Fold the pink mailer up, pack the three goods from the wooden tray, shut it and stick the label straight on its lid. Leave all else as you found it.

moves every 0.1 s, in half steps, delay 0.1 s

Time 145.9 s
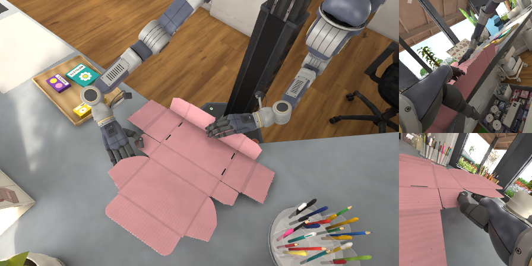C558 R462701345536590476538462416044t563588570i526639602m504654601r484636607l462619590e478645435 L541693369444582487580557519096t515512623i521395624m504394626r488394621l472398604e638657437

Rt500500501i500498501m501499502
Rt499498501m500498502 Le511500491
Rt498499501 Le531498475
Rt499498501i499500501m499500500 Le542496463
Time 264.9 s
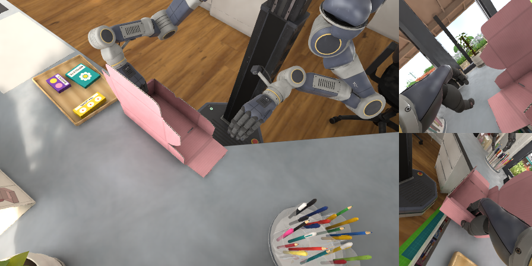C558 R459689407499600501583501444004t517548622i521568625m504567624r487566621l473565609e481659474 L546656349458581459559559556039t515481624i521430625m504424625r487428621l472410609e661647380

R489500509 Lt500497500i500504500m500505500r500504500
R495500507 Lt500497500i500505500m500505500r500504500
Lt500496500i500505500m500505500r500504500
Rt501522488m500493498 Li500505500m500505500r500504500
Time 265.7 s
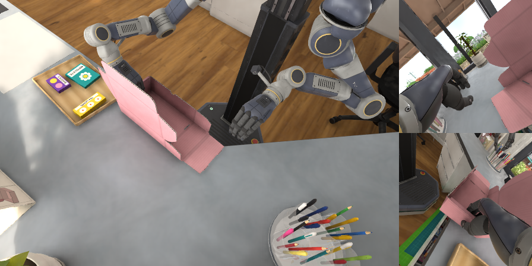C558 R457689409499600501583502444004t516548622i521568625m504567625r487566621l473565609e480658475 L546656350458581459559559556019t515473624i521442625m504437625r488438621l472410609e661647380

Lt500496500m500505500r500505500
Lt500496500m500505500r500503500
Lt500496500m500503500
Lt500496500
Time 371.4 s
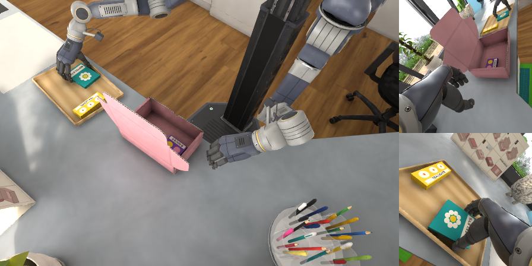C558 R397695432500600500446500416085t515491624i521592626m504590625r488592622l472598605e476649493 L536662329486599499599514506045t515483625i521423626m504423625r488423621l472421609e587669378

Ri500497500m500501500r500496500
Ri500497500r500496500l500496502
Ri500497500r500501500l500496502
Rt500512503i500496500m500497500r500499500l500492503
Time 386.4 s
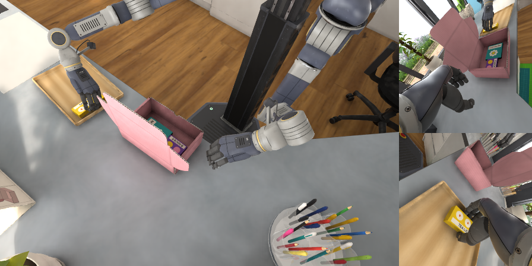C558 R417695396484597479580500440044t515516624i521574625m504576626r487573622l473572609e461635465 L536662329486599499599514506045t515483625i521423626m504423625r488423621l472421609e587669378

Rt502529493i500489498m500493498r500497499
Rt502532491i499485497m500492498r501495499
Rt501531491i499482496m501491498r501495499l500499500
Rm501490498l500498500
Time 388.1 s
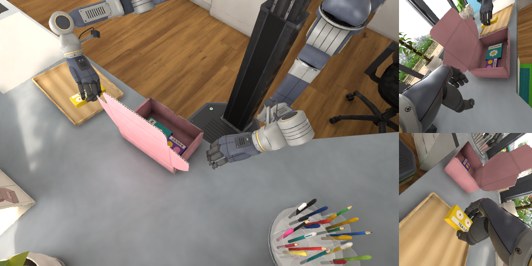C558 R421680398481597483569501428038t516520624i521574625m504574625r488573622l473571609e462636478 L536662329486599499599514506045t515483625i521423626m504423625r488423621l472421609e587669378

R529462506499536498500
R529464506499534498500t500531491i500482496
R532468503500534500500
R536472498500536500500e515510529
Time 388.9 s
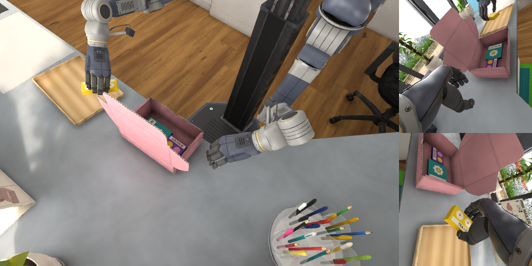C558 R436670396475597494522500402038t516520624i521574625m504574625r488573622l473571609e470644490 L536662329486599499599514506045t515483625i521423626m504423625r488423621l472421609e587669378

R548492479500536500500
R550492478500536500500
R548494476500536500500e500508479
R547494475500534500500
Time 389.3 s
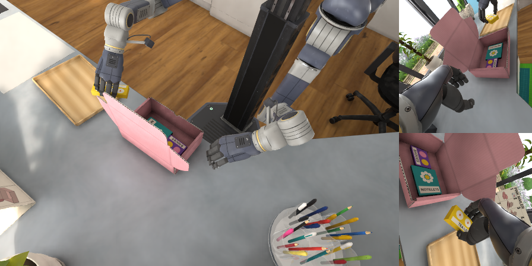C558 R446669391474597502494500400038t516520624i521574625m504574626r488573622l473571609e471647487 L536662329486599499599514506045t515483625i521423626m504423625r488423621l472421609e587669378

R548496473500534500500
R551498471500532500500
R557498465500528500500
R562500459500526500500
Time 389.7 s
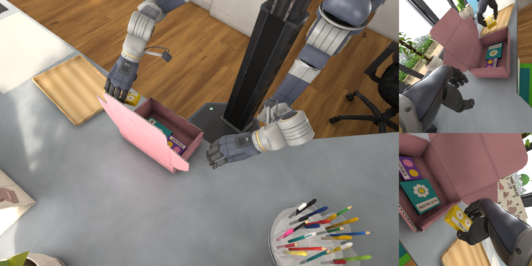C558 R457668384475597508470500405038t516520624i521574625m504574626r488573622l473571609e471649476 L536662329486599499599514506045t515483625i521423626m504423625r488423621l472421609e587669378

R567500452500526500500e496498423
R567500449500524500500
R566502448500524500500
R564504452500524500500
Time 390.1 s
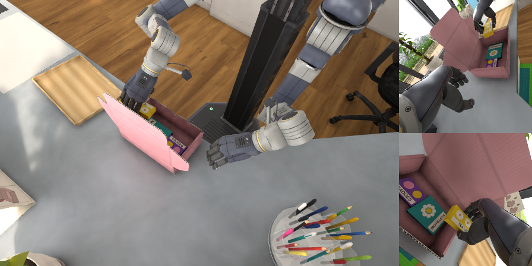C558 R472669373477597513452500412038t516520624i521574625m504574626r488573622l473571609e472649458 L536663329486599499599514506045t515483625i521423626m504423625r488423621l472421609e588669378

R561512457498520501500e515494426
R555524462498514501500
R544540472500508500500
R534556478
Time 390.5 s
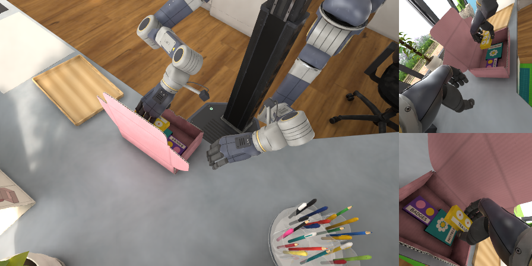C558 R484674364479596515442500418038t516520624i521574625m504574626r488573622l473571609e476649445 L536663329486599499599514506045t515483625i521423626m504423625r488423621l472421609e587669378

R521570487t499531490m500491497
R509570495e515522514
R503542500
R500512503
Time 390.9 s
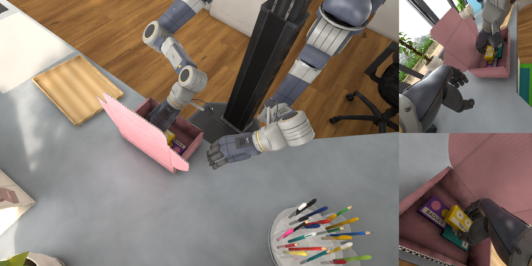C558 R486688362479596515442500418038t515520624i521574625m504574625r488574622l473571609e480653446 L536663329486599499599514506045t515483625i521423626m504423625r488423621l472421609e587669378

hold
hold
hold
R501502502
R500508503499500498500
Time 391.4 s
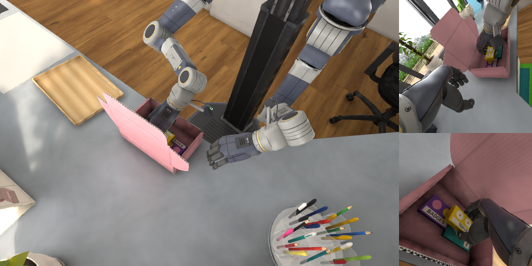C558 R486688362479597515442500418038t515520624i521574625m504574625r488574622l473571609e480653447 L536662329486599499599514506045t515483625i521423626m504423625r488423621l472421609e587669378

R500510503t501531491
R501508502
R501508502
R501510502
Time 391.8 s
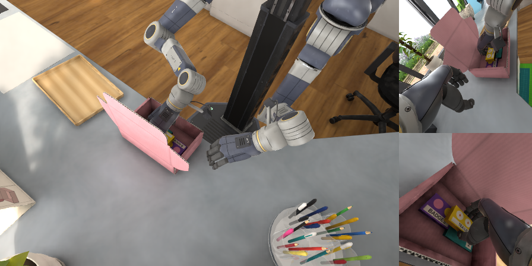C558 R486691363479597515442500418038t515520624i521574625m504574625r488574622l473571609e480654448 L536663329486599499599514506045t515483625i521423626m504423625r488423621l472421609e587669378

R501508502
R500504500
R501498502
Rt502531490i500483496
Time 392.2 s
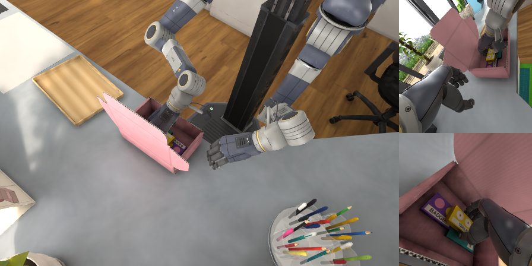C558 R486692363479597514442500418038t515520624i521574625m504574625r488574622l473571609e481655448 L536662329486599499599514506045t515483625i521423626m504423625r488423621l472421609e587669378

hold
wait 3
R501500502t501522495i499488498m500494499r500497499
Rt500507499i500496500m500498500r500499500
Rt500499500i500501500m500501500r500501500l500501500
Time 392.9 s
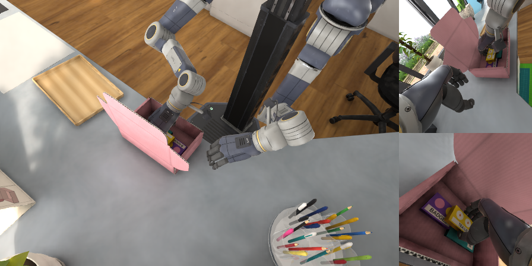C558 R486692362479597514442500418039t515520624i521574626m504574626r488574622l473571609e481655448 L536662329486599499599514506045t515483625i521423626m504423625r488423621l472421609e587669378

Rt500498500i500502500m500502500r500502500l500503500
Rt500497500i500503500m500503500r500504500l500504500
Rt500496500i500504500m500504500r500505500l500506500
Rt500492500i500508500m500507500r500507500l500509500
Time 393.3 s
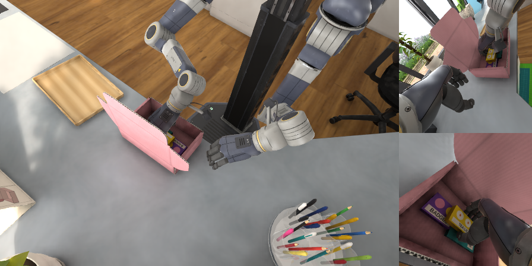C558 R486692362479597515442500418046t515516624i521578626m504578626r488578622l473575609e481655448 L536663329486599499599514506045t515483625i521423626m504423625r488423621l472421609e587669378

Rt500494500i500505500m500505500
Rt500497500
Rl500503500
Rl500503500
R498496501
R498490501
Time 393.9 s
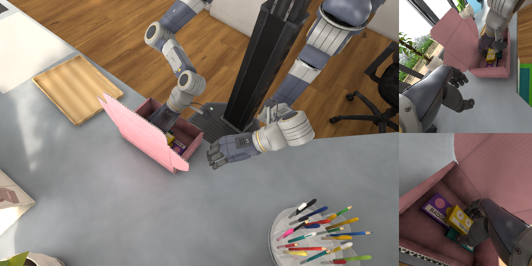C558 R486692362479597515442500418057t515511624i521583626m504582626r487583622l473584609e481655448 L536663329486599499599514506045t515483625i521423626m504423625r488423621l472421609e587669378

R499466498
R497442500
R491424508
R482420516499500498500e475474496
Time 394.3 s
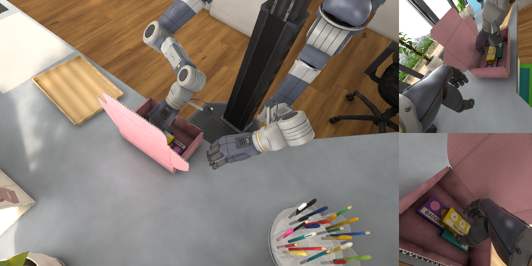C558 R485683362479597514442500418057t515511624i521583626m504582626r487583622l473585609e478652446 L536663329486599499599514506045t515483625i521423626m504423625r488423621l472421609e587669378

R467442526491502487500
R455470534483502475500 L497500508500498500500
R451480538481502472500 L482504537502486496500
R451480538479504473500 L466506564502476493500
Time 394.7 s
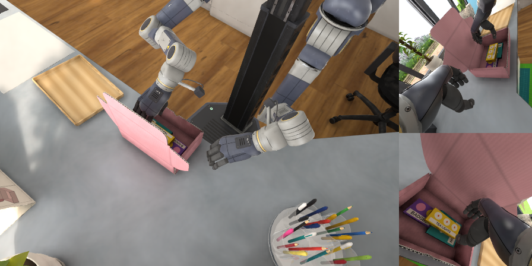C558 R476671369495600504441500419057t515511624i521583626m504582626r488583622l473585609e476653457 L535663332487599499599513510045t515483625i521423626m504423625r488423621l472421609e588670380

R452482537479504473500 L461508571501472492500
R452484534479504473500e513516558 L462508568501472492500
R453488531479504473500 L463506570503472492500
R453492531479504473500 L463506573503472492500
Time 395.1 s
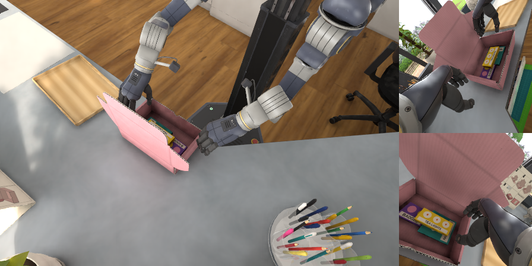C558 R468668375513599490439500421057t515511624i521583626m504582626r488583622l473585609e480658470 L527665346493600498596507529045t515483625i521423626m504423625r488423621l472421609e591672389

R453494531479504473500 L460506570503472492500
R454496530479504473500 L458506564503470492500
R454498530479504473500 L461508556506470492500
R454498530478504474500 L467512548509472492500
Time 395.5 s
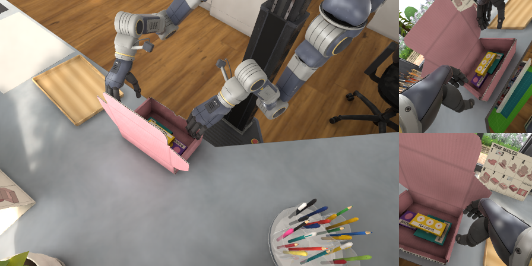C558 R458667381533591473437500423057t515511624i521583626m504582626r488583622l473585609e485661477 L518666361500600500587500550045t515483625i521423626m504423625r488423621l472421609e588672391

R456498528478504474500 L468518542512472492500
R455500524479504473500 L468522536515472492500
R452500513479504473500e491494505 L471530534513476494500
R449498497478504474500 L475538530510480494500
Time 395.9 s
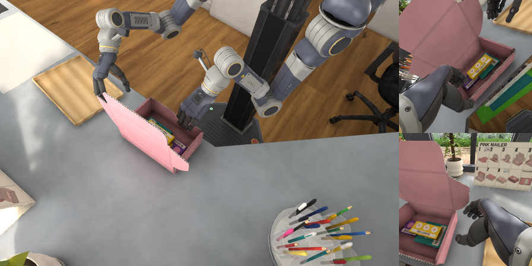C558 R447666386549576458435500424057t515511624i521583626m504582626r488583622l473585609e486662479 L510671370505599510574489567045t515483625i521423626m504423625r488423621l472421609e582671392

R446498481476502476500 L486554518505486496500
R447500470475502474500 L495568507502494499500
R446502465478502474500 L501578502
R449502463479502476500 L502574499501500502500
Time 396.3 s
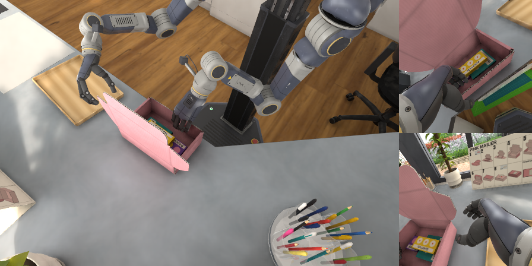C558 R434666379563553444434500425057t515511624i521583626m504582626r488583622l473585609e479657473 L507687374508599514568484572045t515483625i521423626m504423625r488423621l472421609e588673395

R455502452482502479500 L502554499
R463502440485502483500 L504532499
R474500435489502488500 L504518499
R490502434492498491500 L504510499
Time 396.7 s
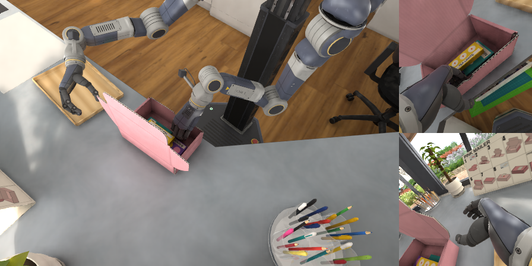C558 R426665368569538438433500425057t515511624i521583626m504582626r488583622l473585609e472649460 L507695373507599515568485572044t515483625i521424626m504424625r488423621l472421609e592674396

R521502439496494495500 L504512502
R540498449500494500500 L504514502i500498500m500498501
R529498472
R512500492500498500500 Lm500496501
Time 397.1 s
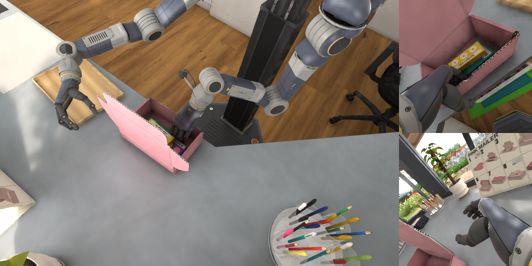C558 R430665356573534440437500423057t515511624i521583626m504582626r488583622l473585609e471647453 L507695373505599514568486572043t515483625i521425625m504426624r488423621l472421609e593674396

R503500500 Li500496501
Lm500495502
R503498503 Li500495501
R511498512e504510520
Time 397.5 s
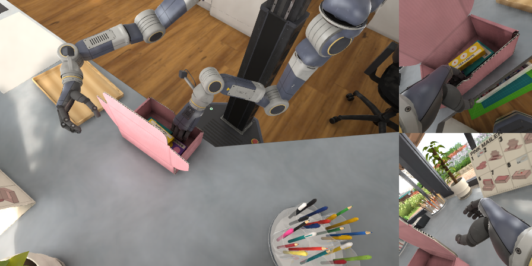C558 R430665356573534441437500422057t515511624i521583626m504582626r488583622l473585609e471647453 L507695373505599514568486572043t515483625i521425625m504425624r488423621l472421609e593674396

R517500520501502502500 Lm500494502
R520500523 Li501494501
R520498520500502500500
R521496521 Lm500493502
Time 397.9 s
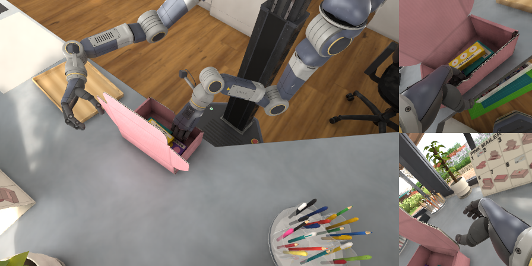C558 R434665360572535440436500423056t515511625i521583626m504582626r488583622l473585609e475653459 L507695373505599514568486572043t515483625i521425625m504425625r488423621l472421609e593674396

R523496520500502500500 Li501494500
R526498514500504500500 Li501493501
R528500510 Lm500492503
R529500506500502500500 Li501493501
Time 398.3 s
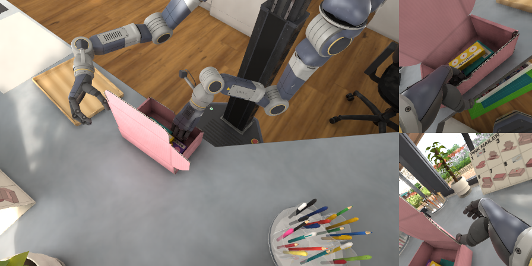C558 R438665364571535438434500425055t514513624i521583626m504582626r488583622l473585609e480658464 L507695373505599513568486572044t515483625i521425625m504425625r488423621l472421609e593674396

R531498505500504500500t501498500
R531500499500504500500 Li501493500m500492503
R533500495500504500500t502496500 Lm500491503
R533498492500504500500 Li500493500
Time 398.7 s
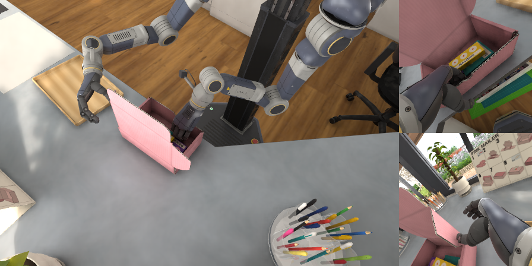C558 R445665365568535436432500427055t514513624i521583626m504582626r488583622l473585609e485662467 L507695373506599513568486572045t515483625i521423625m504425625r488423621l472421609e593674396

R530496492500504500500
R526496488t503496500 Lm501490503
R522498483e504502502
R521500482
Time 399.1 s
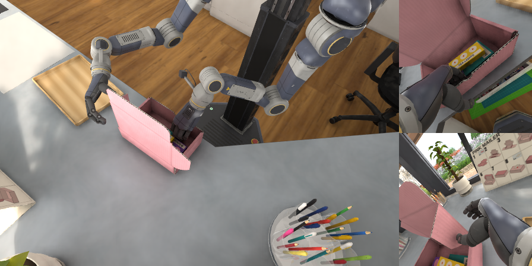C558 R450665363567535435430500428056t515511624i521583626m504582626r488583622l473585609e488664468 L507695373506599513568486572045t515483625i521421625m504424625r488423621l472421609e592674396

R517500483 Li500496501m501489503
Li500497501
hold
Lm500489502
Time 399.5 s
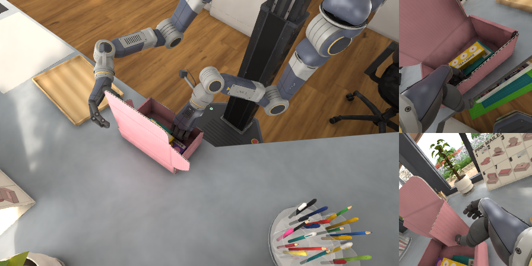C558 R452665361567535435430500428058t516509624i521583626m504582626r488583622l473585609e489664467 L507695373505599513568487572045t515483625i521421626m504424625r488423621l472421609e593674396

Rt501500501 Li499498500
R505500496t500505501i500496500m500494500r500495500l500494500 Lm500488502
R511500491500498500500t499513500i500489499m500487499r500488500l500487500 Li500499500
R515500487500496500500t499511500i500488500m500487500r500488500l500487500 Li500499500
R518500484500496500500t499511500i500487500m500488500r500488500l500488500
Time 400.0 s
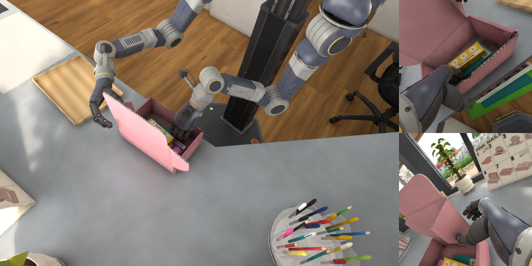C558 R454664359569534436432500427040t516517625i521573625m504571625r487573622l473573609e488664467 L507695373505599513568487572046t515483625i521421626m504424625r488423621l472421609e593674396

R520502483500494500500t499511500i500495500m500495500r500494500l500495500
R518502484500494500500t500500499i500494500m500496500r500495500l500496500 Li500501500
R515502487500496500500t500504498i499497499m500499499r500495500l500496500
R511500491
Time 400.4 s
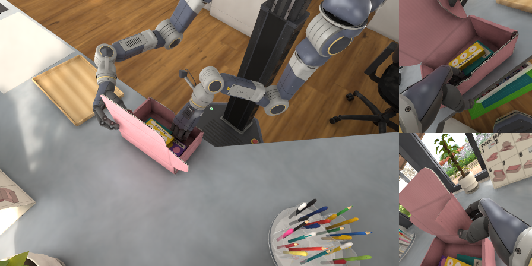C558 R457665356572534439435500424026t515524624i521565625m504565625r487564622l473566609e488664465 L507695373505599513568487572045t515483625i521421625m504424625r488423621l472421609e593674396

Rt501507499i500496499m500497499r500494500l500495500 Li500501500m501488502
R502500499498500501500
R502500499 Li500502500
Rt501505499i500497499m500498500r500498499l500498500 Lm500488503
